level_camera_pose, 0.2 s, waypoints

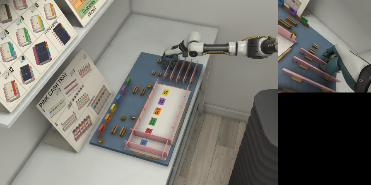R 142 1200 1445, -10 99 3, -93 -10 34, 12, tips 15 33 124, 24 60 125, 6 60 125, -10 41 66, -22 39 59. Base. Camera 1261, -2 70 71, 100 2 0
R535800611490599503407490534012t500500500i500500500m500500500r500500500l500500500 B500500500

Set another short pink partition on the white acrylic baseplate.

R535802611490599504407490534012i500499500l501500499
